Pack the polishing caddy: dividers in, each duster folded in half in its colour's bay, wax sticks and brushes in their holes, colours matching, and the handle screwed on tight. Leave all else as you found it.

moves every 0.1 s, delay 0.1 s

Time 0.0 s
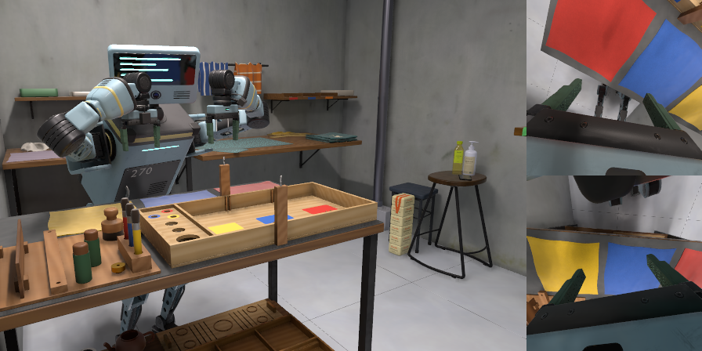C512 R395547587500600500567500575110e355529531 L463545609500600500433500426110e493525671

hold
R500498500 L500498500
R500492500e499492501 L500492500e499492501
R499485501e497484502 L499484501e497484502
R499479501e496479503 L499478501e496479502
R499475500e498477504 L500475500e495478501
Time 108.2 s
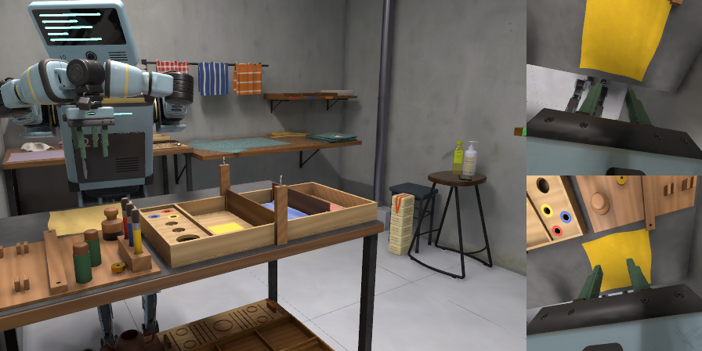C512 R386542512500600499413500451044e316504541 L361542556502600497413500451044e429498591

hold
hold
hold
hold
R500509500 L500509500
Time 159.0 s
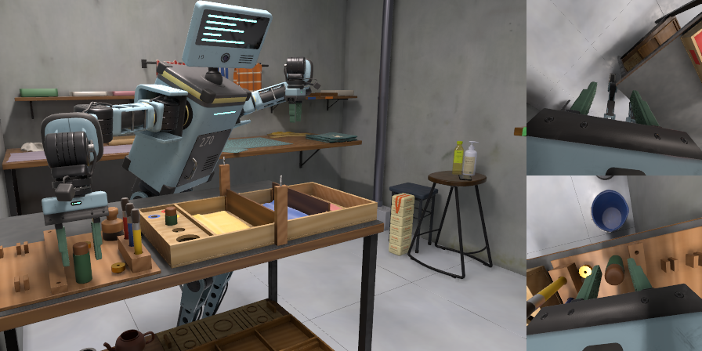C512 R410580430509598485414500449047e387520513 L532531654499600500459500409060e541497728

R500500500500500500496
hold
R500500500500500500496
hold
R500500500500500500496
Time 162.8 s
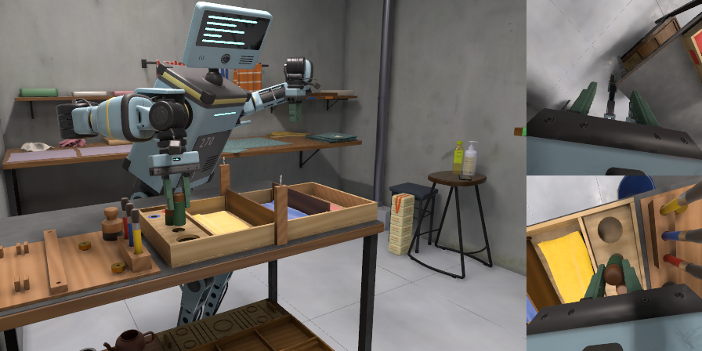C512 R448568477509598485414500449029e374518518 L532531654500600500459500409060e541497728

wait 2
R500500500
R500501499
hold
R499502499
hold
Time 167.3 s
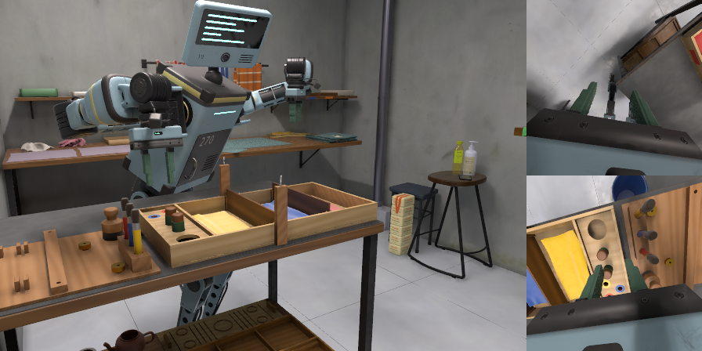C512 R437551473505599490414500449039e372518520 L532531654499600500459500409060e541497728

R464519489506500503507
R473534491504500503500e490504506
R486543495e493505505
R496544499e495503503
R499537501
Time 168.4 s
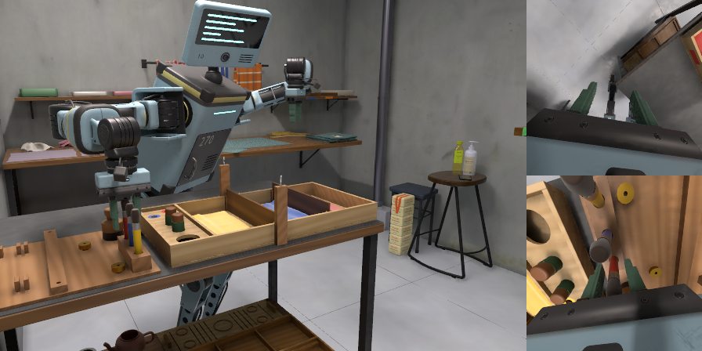C512 R420576467500600500414500449036e366519523 L532531654499600500459500409060e541497728

hold
R501500500500500500497
hold
R500500500500500500497
hold
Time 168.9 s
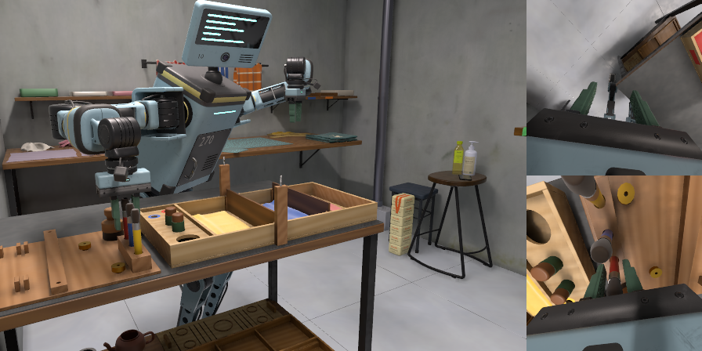C512 R420576467500600499414500449030e366519523 L532531654499600500459500409060e541497728

R500500500500500500497
hold
R500500500500500500497
hold
R500500500500500500497
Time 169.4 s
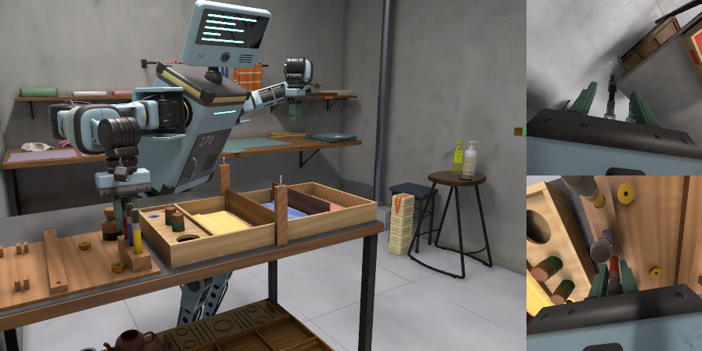C512 R420576467500600499414500449021e366519523 L532531654499600500459500409060e541497728

hold
R500500500500500500497
hold
R500500500500500500497
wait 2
R500491500
R500482500
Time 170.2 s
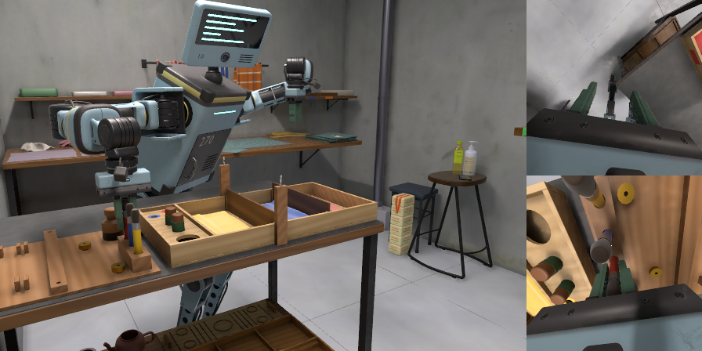C512 R420576467500600500414500449018e366519523 L532531654499600500459500409060e541497728

R500473500
R500466501
R501465506e500501500
R502469514e498503501
R505480524
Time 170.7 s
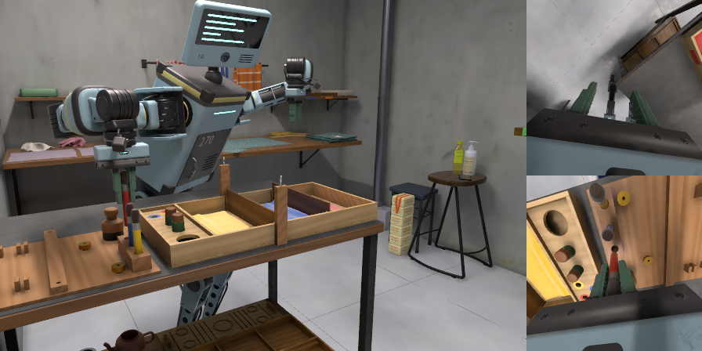C512 R420559469500600499414500449018e366518523 L532531654499600500459500409060e541497728

R508491532
R510498535
R511499536
R511500537e491495508
R510501538
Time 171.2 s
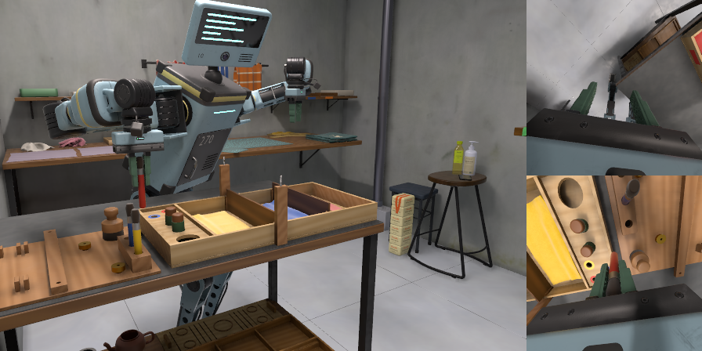C512 R425555487500600499414499449018e361518527 L532531654499600500459500409060e541496728

R509501538
R508500537
R509501537
R510502536e498503501
R508510529
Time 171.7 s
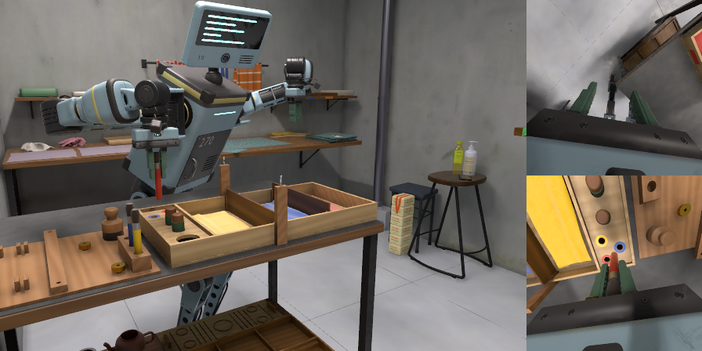C512 R429556508500600499414499449018e357517530 L531531654499600500459500409060e541497728

R506519519
R502522510
R500517502
R499510500
hold
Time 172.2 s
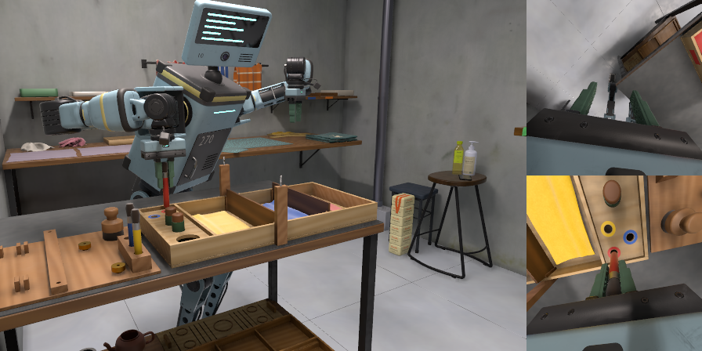C512 R431564515500600499414499449018e356517531 L532531654499600500459500409060e541496728

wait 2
R500501500
R500503500
R500506500
R500507500
R500506500
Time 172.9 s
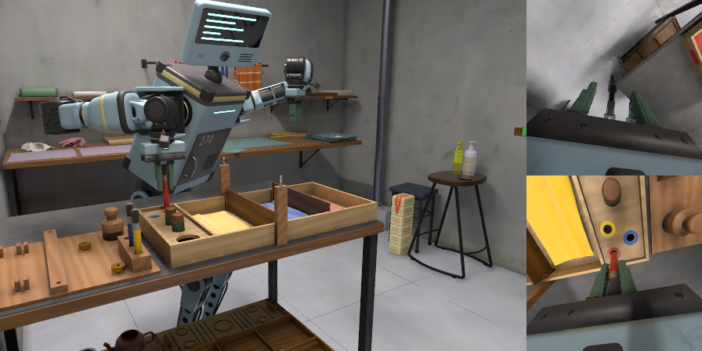C512 R431566515500600499414500449018e356517531 L532531654500600500459500409060e541496728

R500504500
R500502500
hold
hold
R500502500
R500505500
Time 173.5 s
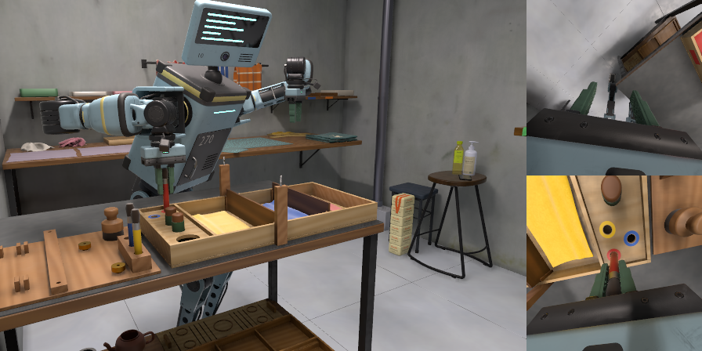C512 R431568515500600499414500449018e356516532 L532531654499600500459500409060e541496728

R500508501
R500511501e501503500
R500512500
R499510500
R499508500
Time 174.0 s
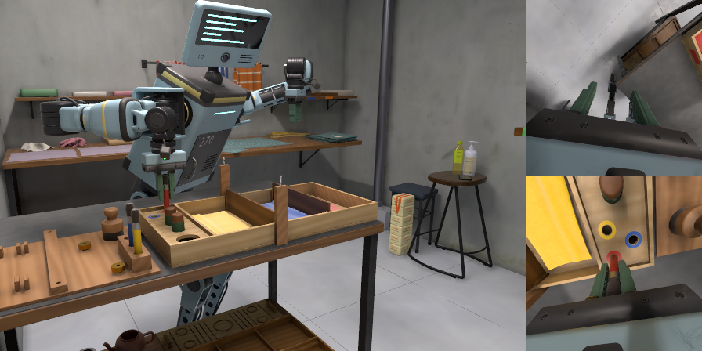C512 R431573515500600500414499449018e356517532 L532531654499600500459500409060e541497728

R500506500
R500503499
hold
hold
R500500500500500500516
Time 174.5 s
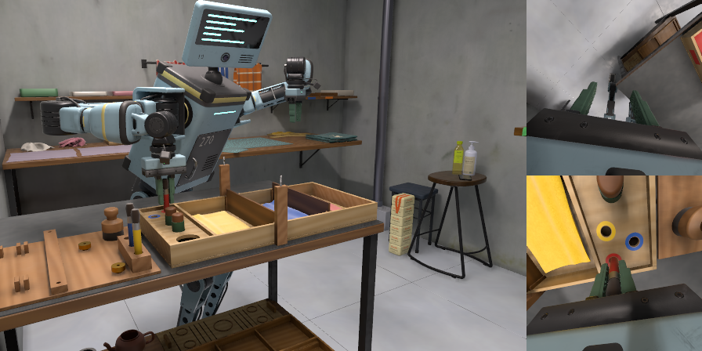C512 R431576515500600500414500449018e356517532 L532531654499600500459500409060e541497728

hold
hold
hold
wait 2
R500490499
R500478499
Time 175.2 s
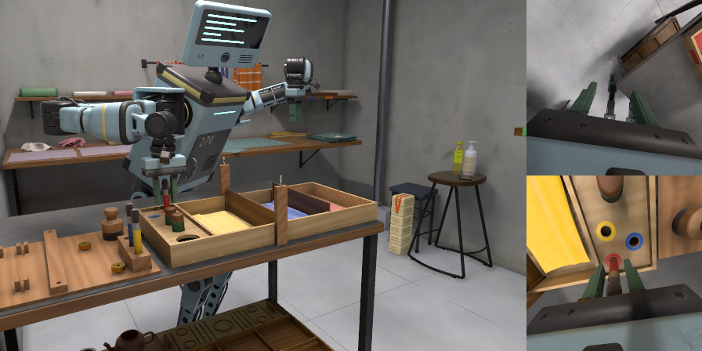C512 R431575515500600500414500449034e356517532 L532531654499600500459500409060e541497728

R501466499e502503498
R501459498e506503495
R500458492
R498463484e507492494
R496477471e507486495
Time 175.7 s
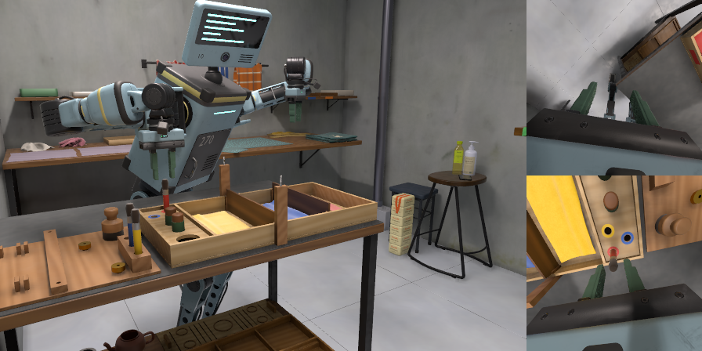C512 R431555512500600499414500449034e357517530 L532531654499600500459500409060e541496728

R494490459e507487495
R494496453
R495499453
R496500453
R496501453
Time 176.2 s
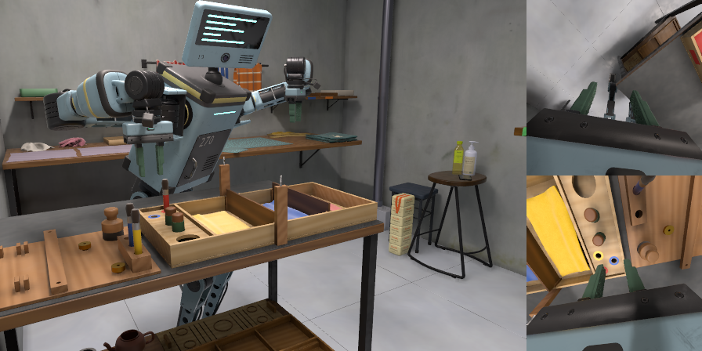C512 R428550490500600500414500449034e362512527 L532531654500600500459500409060e541497728

R496501453
R496501453
R496502454
R496506457
R497520467
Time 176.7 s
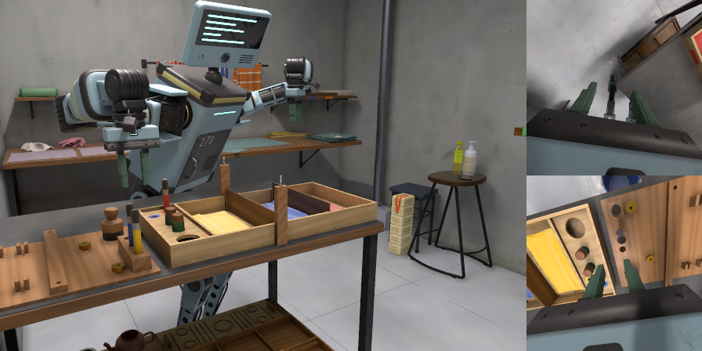C512 R426551464500600501414500449034e373513519 L532531654500600500459500409060e541497728

R498535478
R498544489
R499545497
R499536500
R499525500
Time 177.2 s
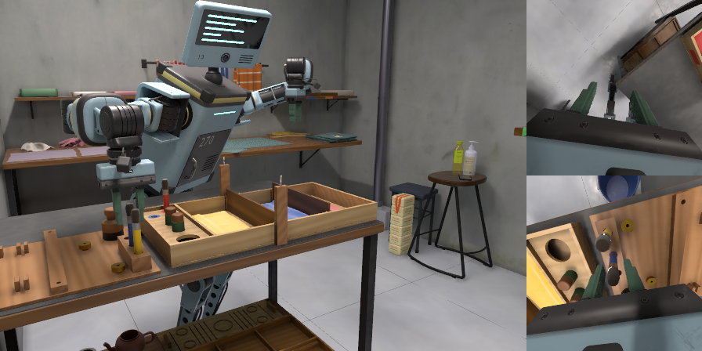C512 R426571456500600500414500449034e378515517 L532531654500600500459500409060e541497728

R500513499
hold
R500501500
hold
R500500500500500500497
R501499500
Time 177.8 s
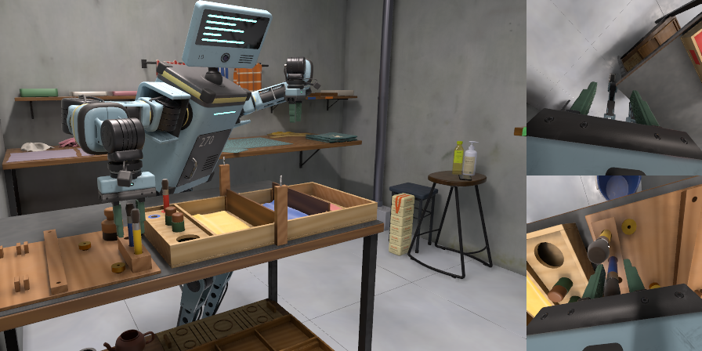C512 R426576456500600500414500449033e378515517 L532531654499600500459500409060e541497728

R502499500500500500497
hold
R501500500500500500497
hold
R500500500500500500497
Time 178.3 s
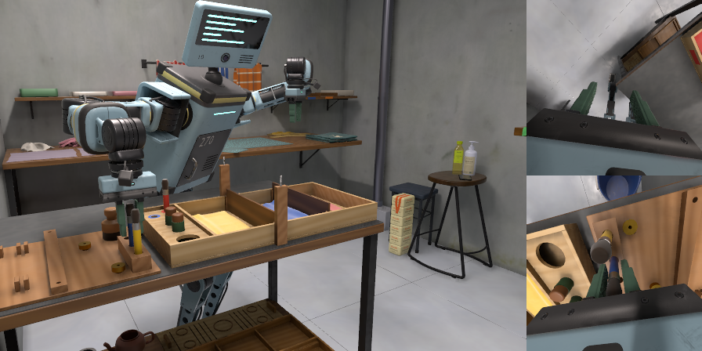C512 R426576456500600500414500449025e378515516 L532531654499600500459500409060e541497728

hold
R500500500500500500497
hold
R500500500500500500497
hold
R500500500500500500497
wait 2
R500492500
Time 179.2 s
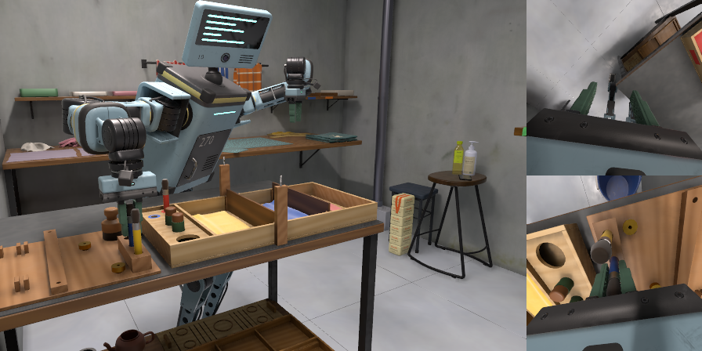C512 R426576456500600500414500449018e378515516 L532531654499600500459500409060e541497728

R499483501
R499473501
R500467501e499502500
R500467507
R500470515
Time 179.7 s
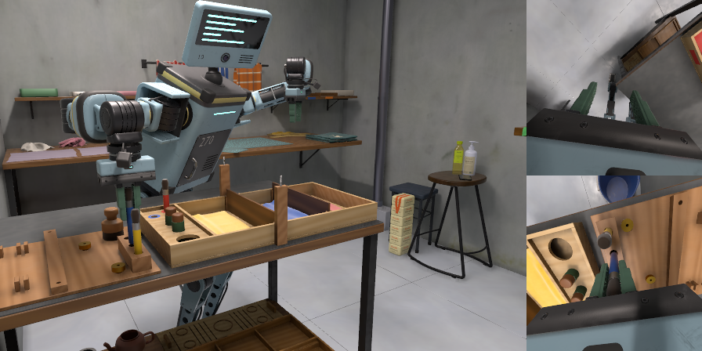C512 R426565457500600499414500449018e377515517 L532531654500600500459500409060e541497728

R499481525
R501491532
R500497535e479498513
R499500536
R499501536
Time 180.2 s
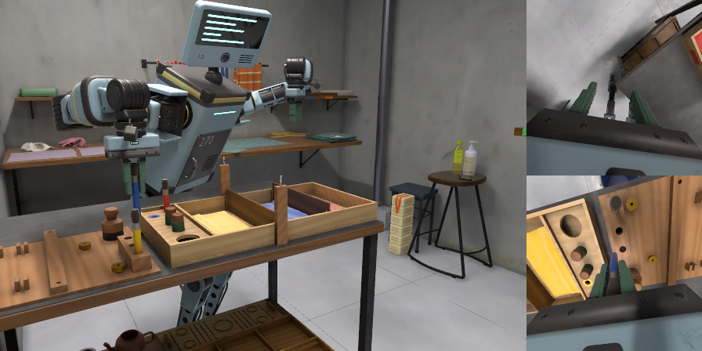C512 R426556470500600499414499449018e369513521 L532531654499600500459500409060e541497728

R499500537
R499500537
R499500536e484500513
R499500536e486501512
R499502535e487500512
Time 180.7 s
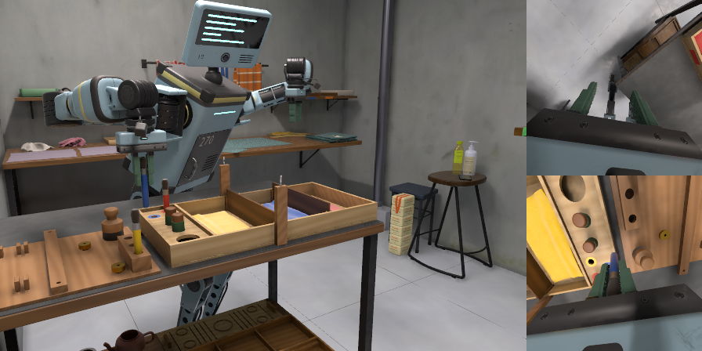C512 R425556490500600499414499449018e359512529 L532531654499600500459500409060e541496728

R499511529
R500518520
R501520510
R501518503
R500511500
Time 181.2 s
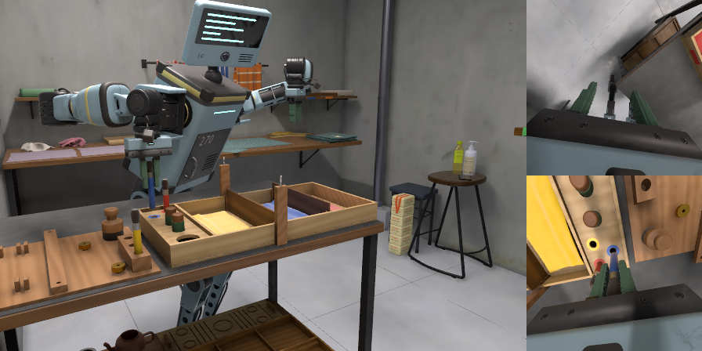C512 R425562504500600499414499449018e354511534 L532531654499600500459500409060e541496728

hold
hold
hold
R501501498
R502502497
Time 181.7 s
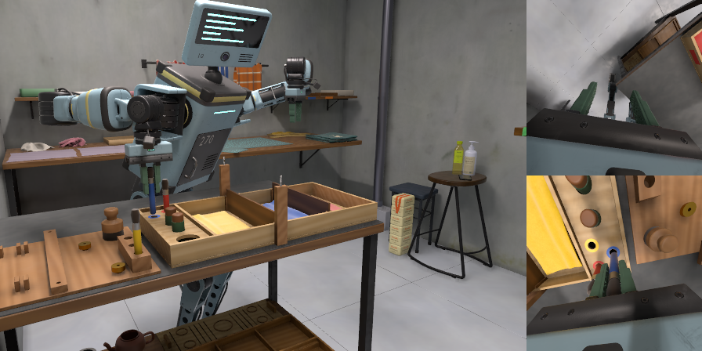C512 R425565504500600500414500449018e354511534 L532531654499600500459500409060e541496728

hold
hold
hold
R501501501
R501502501
R501504500
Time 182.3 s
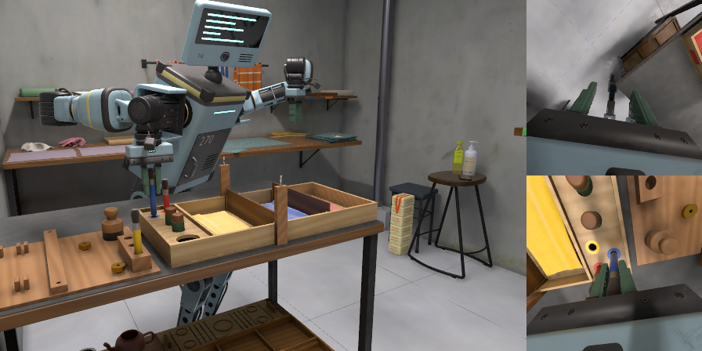C512 R425566503500600500414500449018e354511533 L532531654500600500459500409060e541496728

R500506500
R500505500
R500503500
R500502500
hold
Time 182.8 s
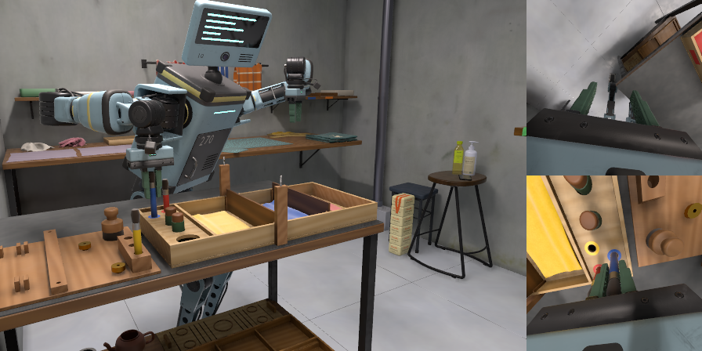C512 R425568503500600500414500449018e354511533 L532531654499600500459500409060e541496728

hold
hold
R500502500
R500505499
R500508499
R500510500e501504499
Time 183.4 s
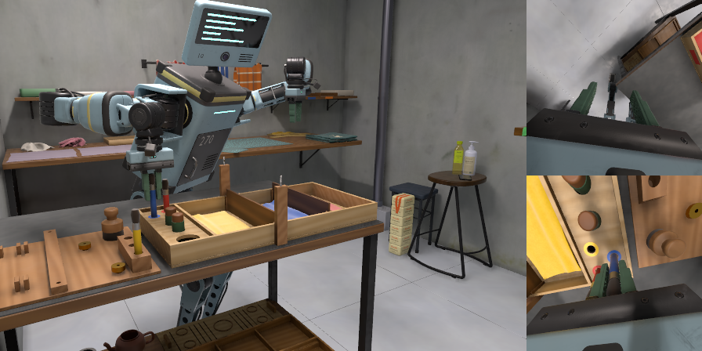C512 R425570503500600500414500449018e354511533 L532531654499600500459500409060e541496728

R501511500
R501511500
R500510500
R499507500
hold
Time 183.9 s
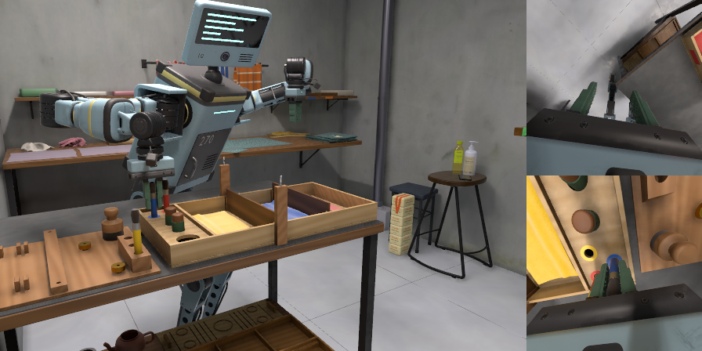C512 R425575503500600500414500449018e355512533 L532531654499600500459500409060e541496728

hold
R500500500
hold
R500500500500500500514
hold
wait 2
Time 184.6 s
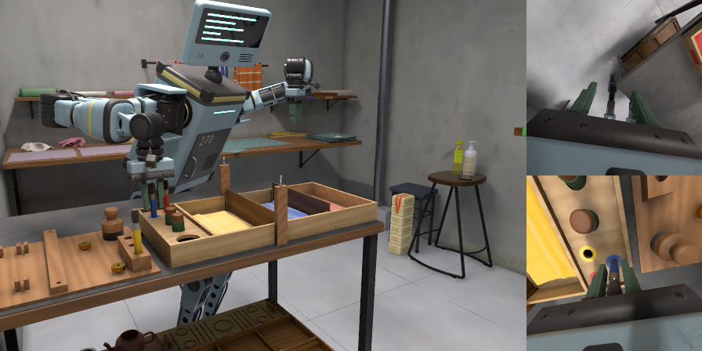C512 R425576503500600500414500449032e355512533 L532531654499600500459500409060e541496728

hold
hold
R501491500
R501480499500500500504
R500467500
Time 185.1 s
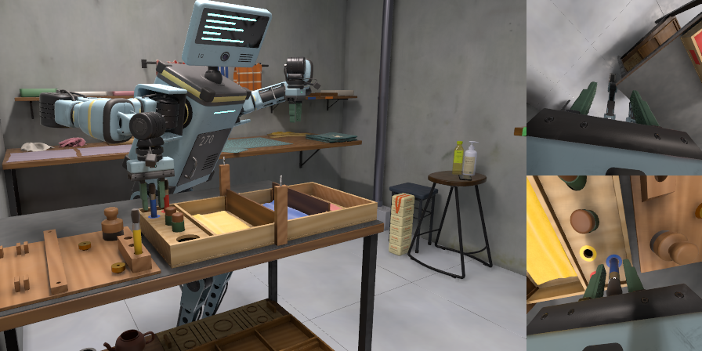C512 R425574503500600500414500449032e355511533 L532531654499600500459500409060e541496728

R500458499500500500497e500502500
R500457493e504503496
R502461485e510502490
R503475472
R504490461
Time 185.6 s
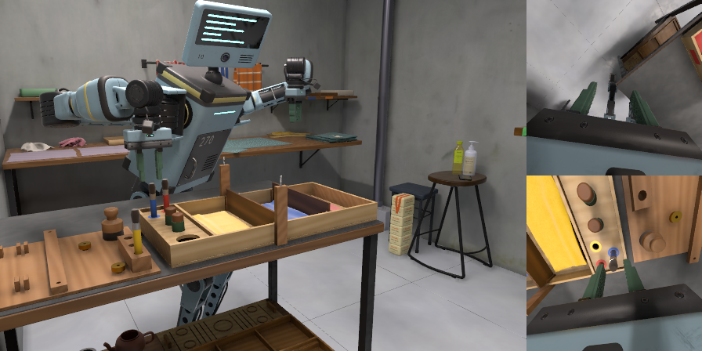C512 R426553500500600499414500449033e356512531 L531531655500600500459500409060e541497728

R505498455
R506500453
R506501453
R504501453
R504501453
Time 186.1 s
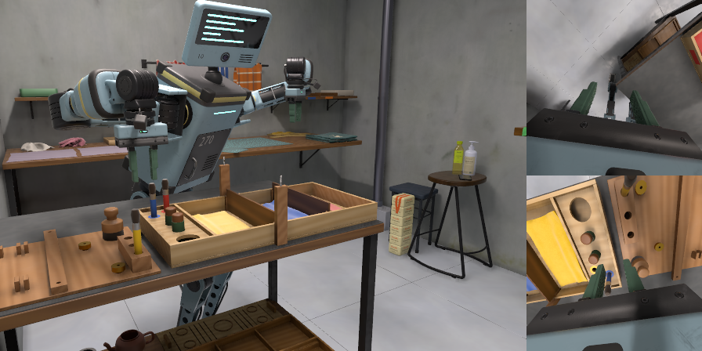C512 R429550476500600500414500449033e369512521 L532531654500600500459500409060e541497728

R506501453
R507501453
R506505455
R504519467
R502535481
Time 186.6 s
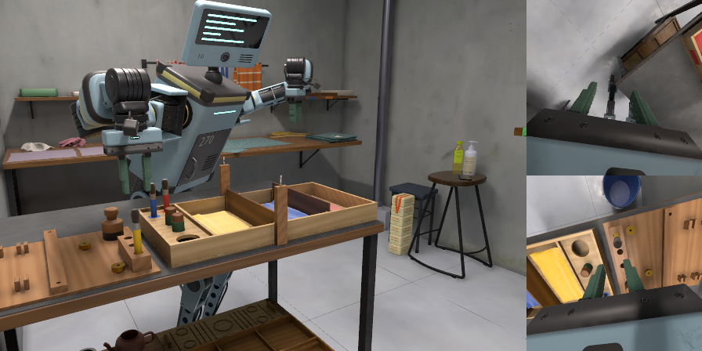C512 R432551451500600501414501449033e389516512 L532531654500600500459500409060e541496728

R500543491
R499545498
R499537500
R500526499
R500514499
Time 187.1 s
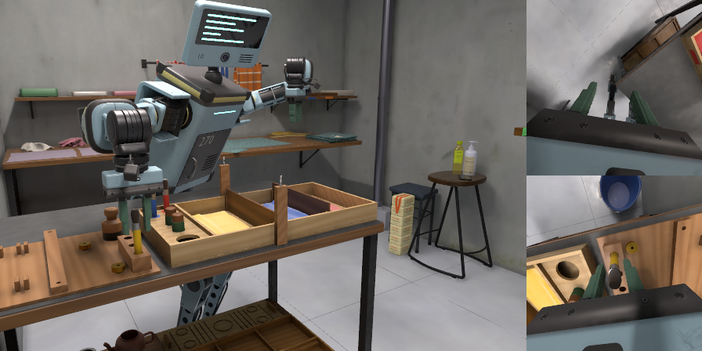C512 R432572446500600500414500449033e391520511 L532531654500600500459500409060e541497728

hold
hold
hold
R500500500500500500497
hold
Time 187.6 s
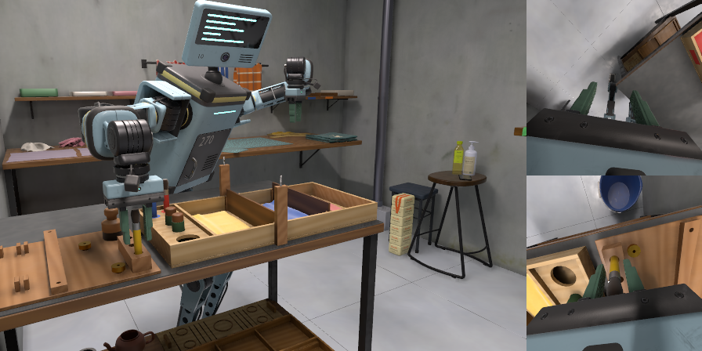C512 R433576446500600500414500449033e391520511 L532531654499600500459500409060e541497728

R500500500500500500497
hold
R500500500500500500497
hold
R500500500500500500497
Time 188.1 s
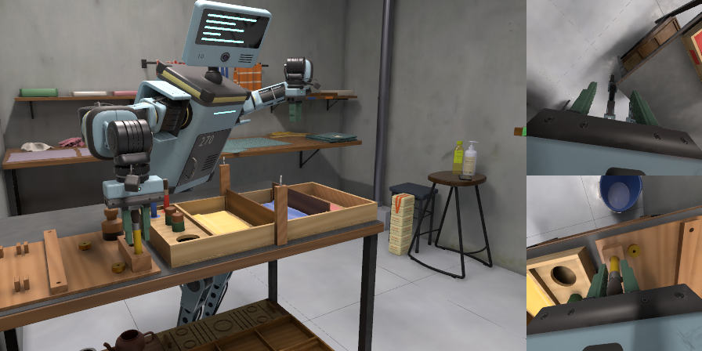C512 R433576446500600500414500449024e391520511 L532531654499600500459500409060e541497728

hold
R500500500500500500497
hold
R500500500500500500497
hold
R500500500500500500497
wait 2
R500492500
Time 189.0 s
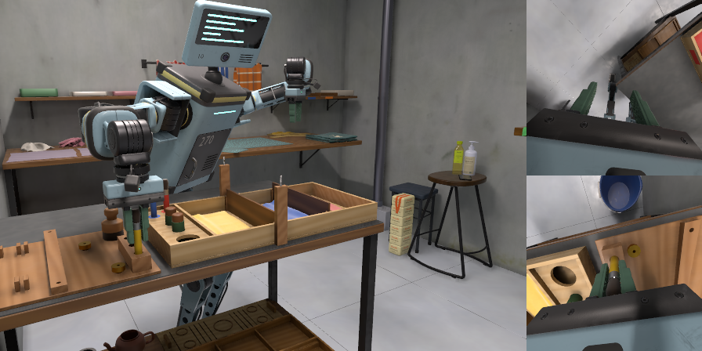C512 R433576446500600500414500449018e391520511 L532531654499600500459500409060e541497728

R500483500
R499473500
R499465501
R500463503
R501466506
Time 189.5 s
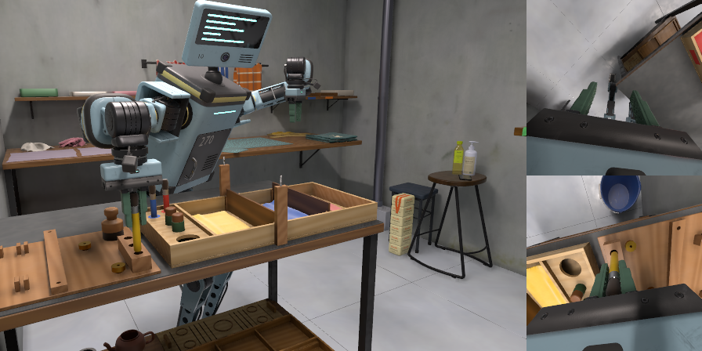C512 R432565446500600499414500449018e391519511 L532531654499600500459500409060e541497728

R502472516
R503479526
R504488532
R504496535e475496510
R504500537e476497510
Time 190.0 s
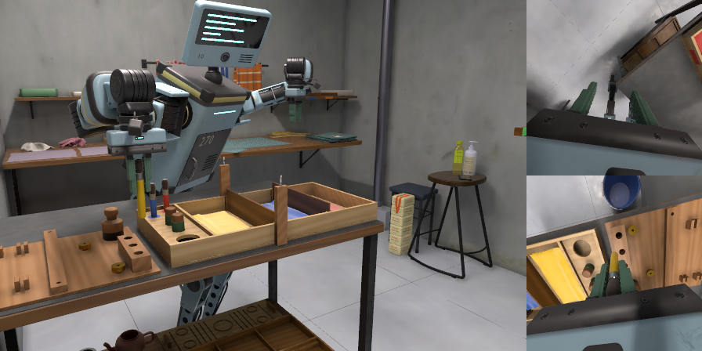C512 R433551456500600499414499449018e385515513 L532531654499600500459500409060e541497728

R504500537e478497510
R505499537e481496509
R505500537e484497509
R505501537e485498509
R504502538
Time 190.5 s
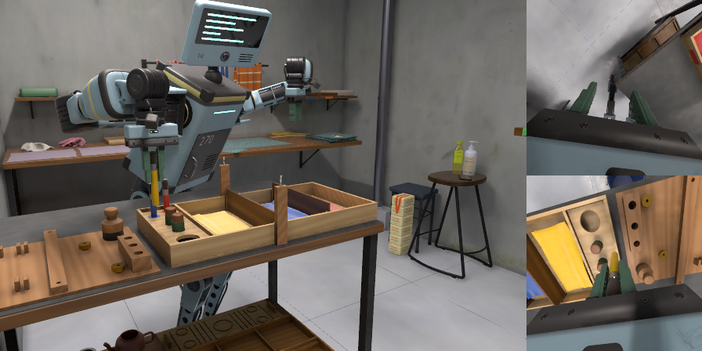C512 R436550476500600499414499449018e373513519 L532531654500600500459500409060e541496728

R504501538
R504502537
R505503536
R504507534
R503520522e493502504
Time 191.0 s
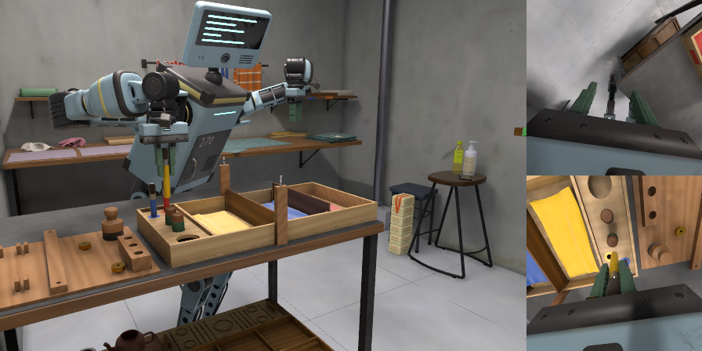C512 R438551497500600499414499449018e367512523 L532531654500600500459500409060e541497728

R501530510
R501529502
R500522500
R500511500
hold
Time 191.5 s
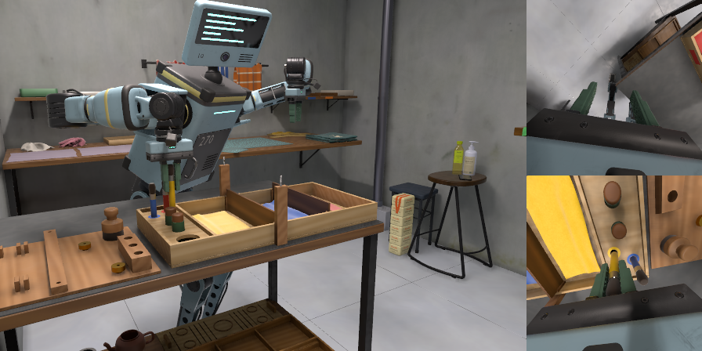C512 R438564503500600500414500449018e364512524 L532531654499600500459500409060e541496728

hold
hold
R501500500
R501501501
R501503501
R500504501
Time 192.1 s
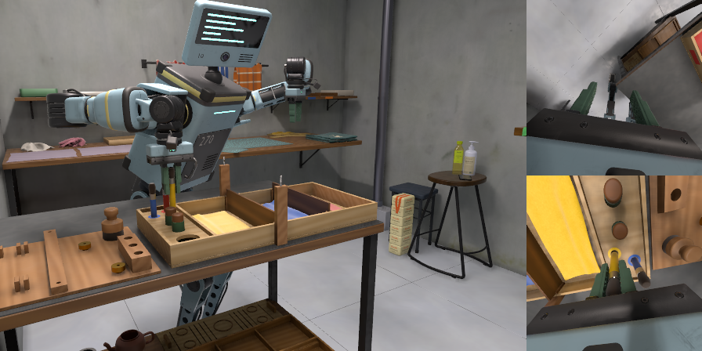C512 R438565503500600500414500449018e364512525 L532531654499600500459500409060e541496728

R500505501
R500505501
R500504500
R499503500
hold
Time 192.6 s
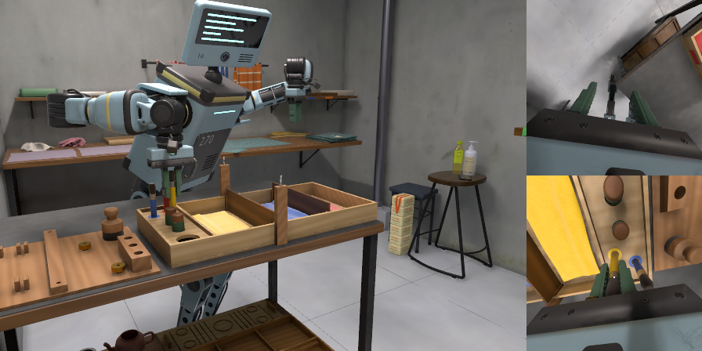C512 R438568503500600500414500449018e364512525 L532531654499600500459500409060e541496728

hold
hold
R500503500
R500506499
R501509499
R501510500
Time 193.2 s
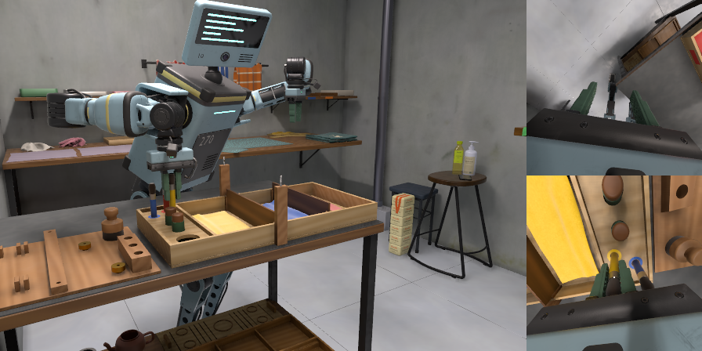C512 R438570503500600500414500449018e364511525 L532531654499600500459500409060e541496728

R500511501
R499511501
R500510500
R500507500
R500504500
